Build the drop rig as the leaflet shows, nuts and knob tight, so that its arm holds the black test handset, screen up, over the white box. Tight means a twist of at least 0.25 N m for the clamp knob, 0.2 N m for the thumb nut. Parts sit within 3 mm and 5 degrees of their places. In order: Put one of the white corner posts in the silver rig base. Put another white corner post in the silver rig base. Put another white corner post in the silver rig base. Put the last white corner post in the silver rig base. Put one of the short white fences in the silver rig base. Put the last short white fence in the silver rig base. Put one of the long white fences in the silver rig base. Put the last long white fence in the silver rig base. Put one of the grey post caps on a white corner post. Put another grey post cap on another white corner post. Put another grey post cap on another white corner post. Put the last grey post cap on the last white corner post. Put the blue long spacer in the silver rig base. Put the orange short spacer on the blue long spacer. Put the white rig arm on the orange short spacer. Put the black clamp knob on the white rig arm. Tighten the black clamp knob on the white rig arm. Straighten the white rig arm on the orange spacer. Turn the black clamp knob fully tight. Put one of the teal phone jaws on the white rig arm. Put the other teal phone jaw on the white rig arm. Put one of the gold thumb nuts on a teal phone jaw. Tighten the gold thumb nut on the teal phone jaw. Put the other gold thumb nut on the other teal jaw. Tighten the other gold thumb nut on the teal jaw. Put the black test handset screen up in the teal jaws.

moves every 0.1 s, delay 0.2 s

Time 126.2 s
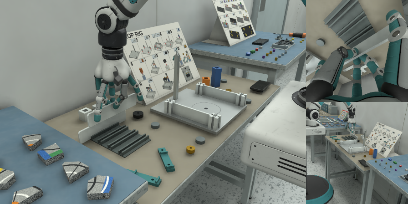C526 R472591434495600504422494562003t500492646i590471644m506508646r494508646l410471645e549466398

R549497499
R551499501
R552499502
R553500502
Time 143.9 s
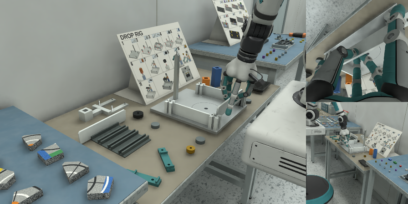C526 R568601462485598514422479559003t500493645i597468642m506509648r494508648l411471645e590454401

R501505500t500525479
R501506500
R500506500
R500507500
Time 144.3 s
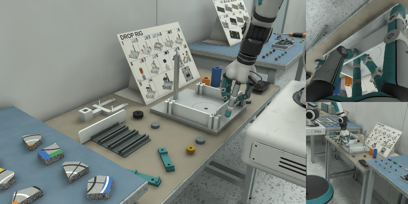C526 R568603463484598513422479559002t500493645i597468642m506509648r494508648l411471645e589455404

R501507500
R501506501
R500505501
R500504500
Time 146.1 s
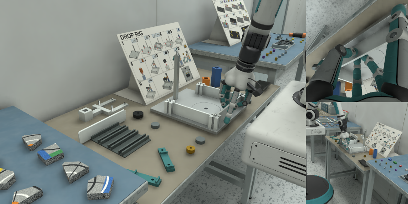C526 R568609463484598513422479559009t500490644i598468641m508512648r492511648l410471644e588457410

Rt500493501i512496490m503504499l487496491
Rt500499501i509497493r498502500l489497491
Rt500501500i505498496l493498494
Ri504499497
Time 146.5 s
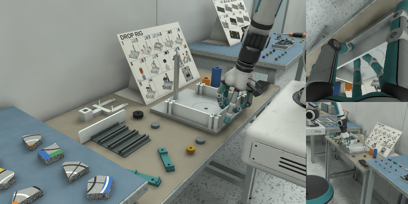C526 R568609463484598513422479559029t500476646i604466637m513518647r487518647l395466635e588457410

Ri504499496
Ri504499496
hold
Rt500499500i503499498r500501500
R501495499
R501490499i504499497
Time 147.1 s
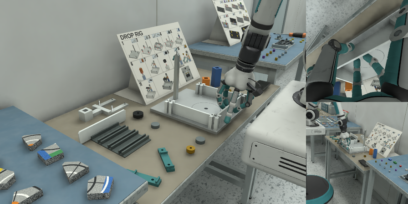C526 R568609463484598513422479559030t500477646i609465633m513519646r487518647l388464630e588457410

R500482499
R499475499
R495474496
R488477492
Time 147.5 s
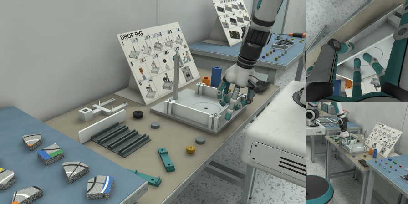C526 R568603463484598513422479559031t500476646i613463629m513519646r487519647l388464630e589454402

R476483485499500499500
R466489480
R460493477499501500500
R457494477499501500500
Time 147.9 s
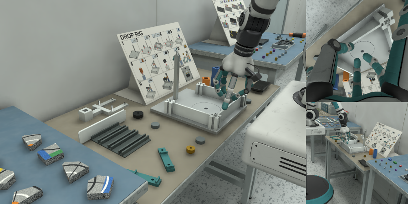C526 R562595459484598513422480559031t500476646i612464630m513519646r487519647l388464630e590452393

R457495476
R458496476499500500500
R457495478
R455495480498501501500
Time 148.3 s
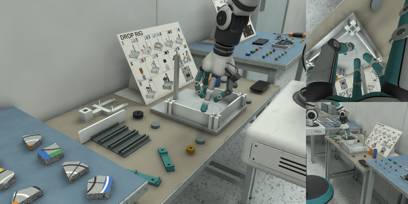C526 R544593449486598513422481560031t500476646i612464630m513519646r487519647l388464630e588451388

R454496483
R453497488
R452498494
R450499498
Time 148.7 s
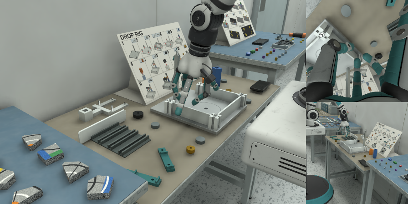C526 R525591440487598512423482561031t500476646i612464630m513519646r487519647l388464630e583452389

R450498500
R451497500
R452497501
R453498502
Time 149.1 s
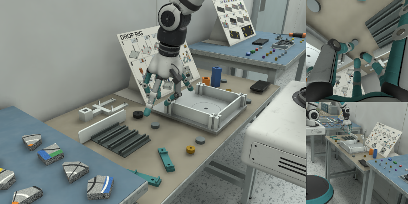C526 R503590438487598511423483561031t500476646i612464630m513519646r487519647l388464630e571455393

R454498502500500500500
R454498500
R456499499
R460499499
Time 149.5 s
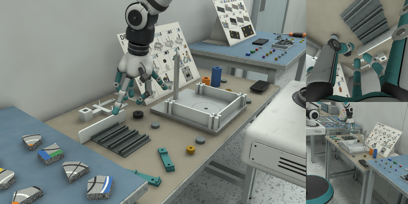C526 R479590439487599511423483561031t500476646i612464630m513519646r487519647l388464630e555462397

R471499499
R482498500
R492498500
hold
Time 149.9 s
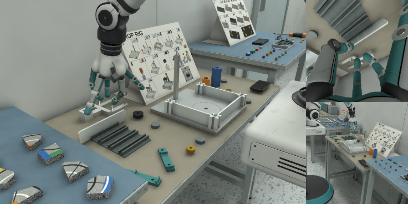C526 R465590438487599511423483561031t500476646i612464630m513519646r487519647l388464630e548467398

hold
hold
hold
hold
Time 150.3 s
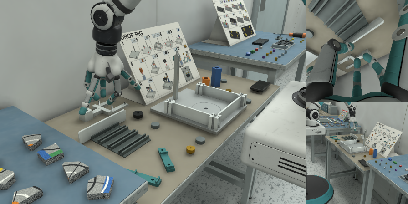C526 R462589438487599511423483561031t500476646i612464630m513519646r487519647l388464630e547468398

hold
R502498501
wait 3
Rt500497502i499500500m502503502r498502501l501500501
Rt500481506i493502505m512516506r488515505l507502506
Rt500461506i484505511m526535506r474535505l517505512
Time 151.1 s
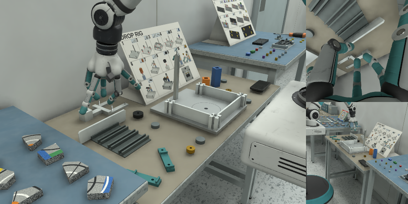C526 R462589438487598511423483561031t500476646i612464630m513519646r487519647l388464630e547467399

Rt500450502i481506512m534546500r467546500l523507515
Rt500455496i485505508m529540495r471540495l520507512
Rt500470494i492503503m518524493
Rt500483495i498501500
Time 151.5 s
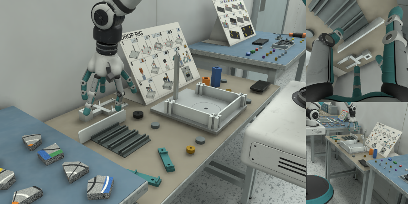C526 R462589438487598511423483561136t500425652i588471647m545562651r455562651l408470644e547467399

Ri501500498
Ri503499497l501500500
R501500500t500509500i500500497m498498500r501498500l504501500
R501501501t500513500i497501497m496495500r504495500l507502500
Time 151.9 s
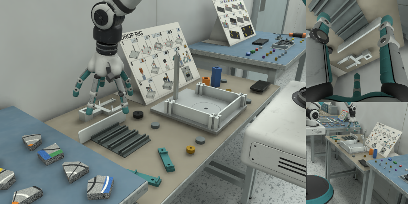C526 R462589438487598511423483561158t500409647i582474650m553572647r448572647l414472647e547467399

R501503501i494502497m494493500r506492500l509503500
R501506501t500508499i495501497m494492499r506492499l510503499
R500507500t500506499i494502498m494492499r506492499l510503499
R499507501t500506500i493502499m494491500r506492500l510503500
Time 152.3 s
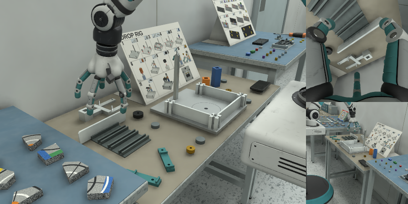C526 R462591438487599511423483561145t500421647i576475648m548566647r452566647l423475647e546468399

R499507502t500505500i491503500m494491500r506491500l510503500
R500508502t500506500i490503500m493491500r506491500l510503500
R501508501t500506500i489504500m493491500r507491500l511503500
R500507501t500507500i489503500m493491500r507491500l511504500
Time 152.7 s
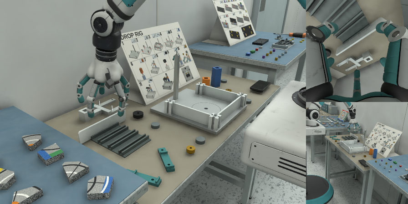C526 R461594439487599511423483561123t500429647i568478647m540555647r460556647l435479647e544470400

R500507501t500507500i489503500m493490500r507491500l511504500
R500507501t500508500i489503500m493490500r507490500l511504500
R500507501t500508500i490504500m497496500r503496500l505501500
R500507501t500508500i495502500m497496500r503496500l505501500
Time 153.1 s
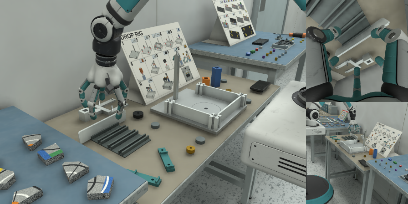C526 R461598439487599511423483561099t500437647i555482647m532544646r468545647l448483647e542471401

R500506501t500509500i496502500
R500504501t500505500
R501502501t500505500
Ri495501499m497496499r503496499l505502499
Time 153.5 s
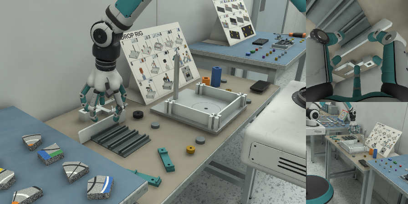C526 R460602440487599511423483561084t500448647i547485647m529539647r471540647l453484647e540473402

Rt500506499i491503498m494492498r506492498l509503498
Rt500501500i499500500m500499500r500499500l500501500
Ri503499501m502503501r498503501l497499501
R501500500
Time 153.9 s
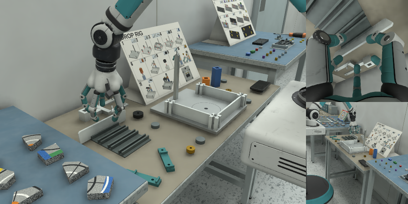C526 R461602440487598511423483561073t500453646i541487646m525535645r475535646l459486646e540474402

R501503500l497499500
R501507500r499501500
R501510500
R500513500
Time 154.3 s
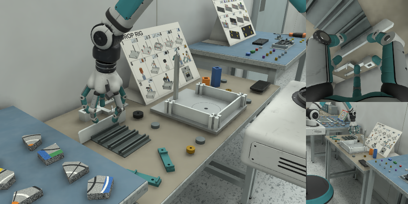C526 R460603440487598511423483561080t500451647i545485647m528539647r472539647l454485647e540474402

R500515499
R501513500
R502509500
R501504501
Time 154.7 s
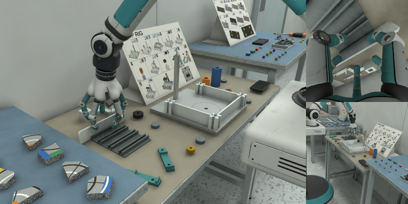C526 R460609439487599511423483561081t500451647i546485647m528539647r471539647l454485646e537477403

hold
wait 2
Rt500504500i496501500m498497500r502497500l503501500
Rt500505500i495502500m497496500r503496500l504501500
Rt500505500i495502500m497496500r503496500l504501500
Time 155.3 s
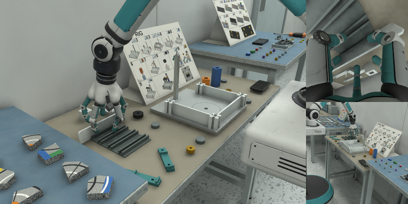C526 R460611440487598511423483561081t500451647i545485647m528539647r471539647l454485646e536478404

Rt500505500i495502500m497496500r503496500l504501500
Rt500505500i495502500m497496500r503496500l504502500
Rt500505500i494502500m497496500r503496500l504502500
Rt500505500i494502500m497496500r503496500l504501500
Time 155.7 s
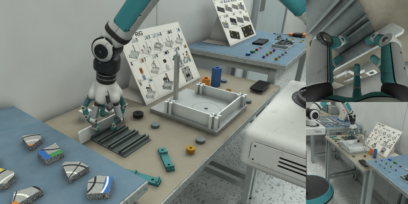C526 R460611440487598511423483561067t500459647i539488647m524533647r475534647l459487646e536478404

Rt500505500i494501500m497496500r503496500l504501500
Rt500505500i494501500m497496500r503496500l504501500
Rt500505500i494502500m497496500r503496500l504501500
Rt500505500i494502500m497496500r503496500l504501500
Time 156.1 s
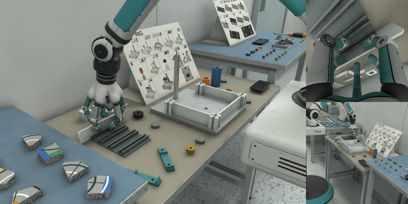C526 R460611440487598511423483561056t500465647i532489647m521529647r479530647l463488646e536478404

Rt500505500i494502500m497496500r503496500l504501500
Rt500505500i494502500m497496500r503495500l504501500
Rt500505500i494502500m497496500r503495500l504502500
Rt500505500i494502499m497496500r503495500l504502500
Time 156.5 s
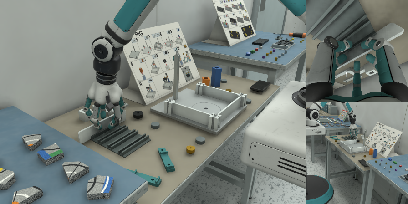C526 R460611440487598511423483561045t500470647i526491647m518525647r481526647l467489646e536478404

Rt500505500i494502499m497496500r504495500l504502500
Rt500505500i494502500m497496500r504496500l504501500
Rt500505500m497496500r504495500l504501500
Rt500505500i495502500m497496500r504495500l504501500
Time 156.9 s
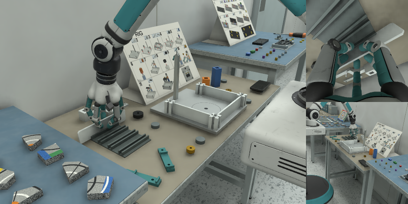C526 R460611440487598511423483561033t500477647i519494646m515520647r485520647l472491646e536478404

Rt500505500i494502500m497495500r503495500l504501500
Rt500505500i494502499m497495500r504495499l504501500
Rt500505500i494502499m497495499r501498499l504501500
Rt500505500i494503499m499499499l504501500
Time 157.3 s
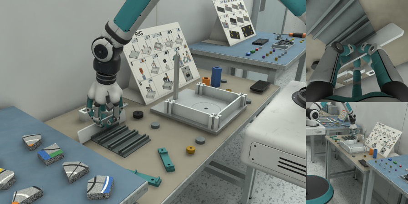C526 R460611440487598511423483561020t500483647i513495648m511515647r489515648l477492646e536478404

Rt500505500i494504499r500500499l505502500
Rt500506500i493504500l505502500
Rt500506500i492504501l505502500
Rt500507499l505502500
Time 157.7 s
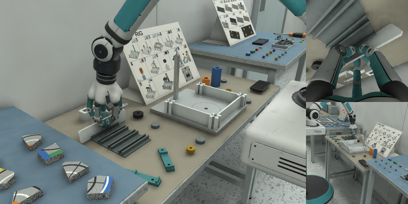C526 R460611440487599511423483561017t500488647i511495648m510515647r489515647l481494647e536478404

Rt500508498l505502500
Rl505502500
Rl506501499
Rt500506497l506501499
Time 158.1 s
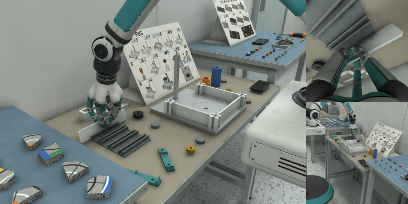C526 R460611440487599511423483561017t500490649i509496652m510517647r489517647l487496647e536478404

Rr500498499l506502499
Rl507502500
Rl508503501
Rt500512494i484505492m495491495r505491495l511503494
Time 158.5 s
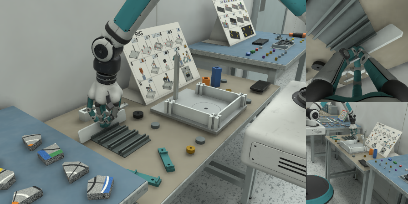C526 R460611439487599511423483561018t500490649i509497652m510517647r489517647l489497649e536478404

Rt500521487i471509482m488481487r512481487l522507482
Rt500529480i459513469m482472477r518472477l532511469
R500499501t500530478i457514465m482471475r519471475l534511467
Rm483473476l533511469
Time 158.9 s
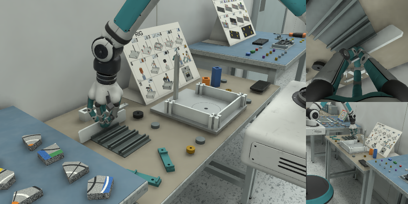C526 R461612439487599511423484561011t500492648i508497651m508514645r492514645l491497648e536478404

hold
Rm484474477
Rr516474477
R499497502
R499495502
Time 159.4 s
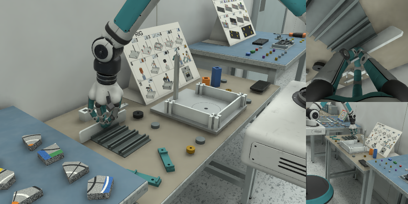C526 R461612439488599510423484561009t500493648i507497651m507513645r493513645l491497647e536478404

R499493501l533511470
R500488501
R501482501
R502476500
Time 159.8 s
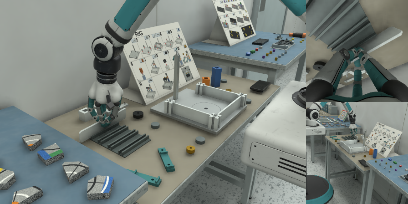C526 R461610439488599510423484561008t500493648i507498651m506513644r494513644l492498647e536478403

R502472500
R503468500
R507468502
R516473505
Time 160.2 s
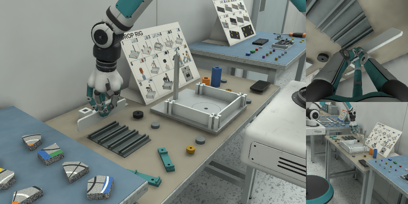C526 R461600439487598511423483561008t500494648i507498651m506514644r494513644l492498647e540473402

R527482508
R537491512
R543497516
R546499518
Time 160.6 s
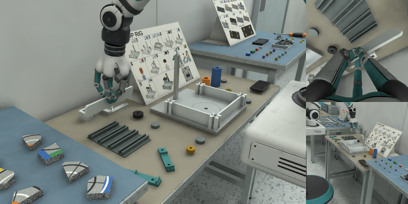C526 R469590442486598511423483561008t500494648i507498651m506514644r494513644l492498647e549466400

R547501518
R548502517
R548501517
R549500517
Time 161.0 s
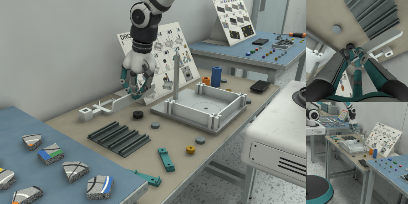C526 R489591449486598511423482561008t500494648i507498651m506514644r494513644l492498647e559461401

R548500517
R546501517
R543501517
R536500517
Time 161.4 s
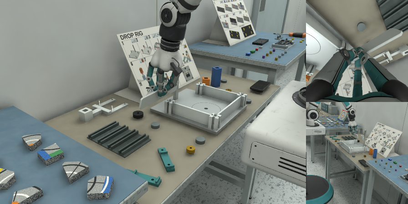C526 R509591457486598511423482561008t500494648i507498651m506514644r494513644l492498647e569457401

R527499517
R520499518
R516500518
R514500518
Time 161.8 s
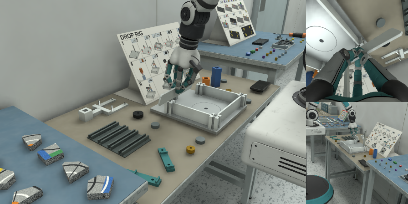C526 R523592464486598511423482561008t500494648i507498651m506514644r494513644l492498647e575456402

R513500519
R514500519
R513499519
R513499519
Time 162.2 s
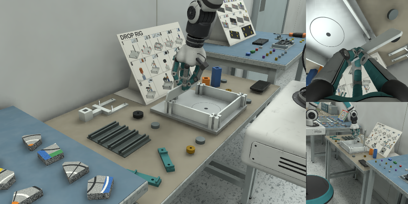C526 R529592473487599511423483561008t500494648i507498651m506514644r494513644l492498647e576457406

R514500518
R514500517
R513500516
R510500514
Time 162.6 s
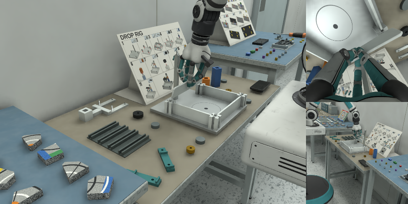C526 R535592481487599511423483561008t500494648i507498651m506514644r494513644l492498647e577459410

R507500508
R504499504
R502499501
hold
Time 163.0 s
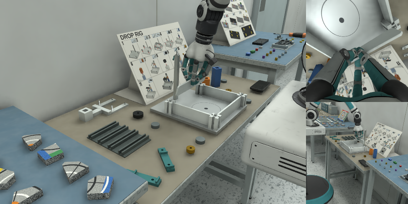C526 R538593486487599511423483561008t500494648i507498651m506514644r494513644l492498647e578460413

hold
R501499499
hold
R501499499
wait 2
R500499499
hold
R500499500499500500500
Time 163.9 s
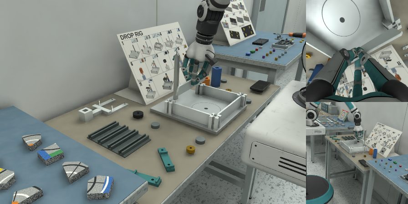C526 R538593486487599511423483561008t500494648i507498651m506514644r494513644l492498647e578460414

R498500501498500499500
R496501501498500498500
R496502501498499498500
R496502502498499498500
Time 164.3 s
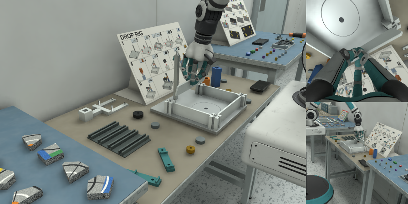C526 R537593486488599509423485562008t500494648i507498651m506514644r494513644l492498647e577460414

R496502502497500498500
R496501503498500498500
R497501502498500498500
R497501502498500499500
